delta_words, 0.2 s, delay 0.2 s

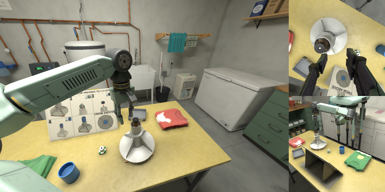R -87 306 331, -1 100 0, -77 -1 -64, 44. Base. Camera 1369, 0 52 86, 100 0 0

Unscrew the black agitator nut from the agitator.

R right 42 down 10 away 17 cw 3 B500500500
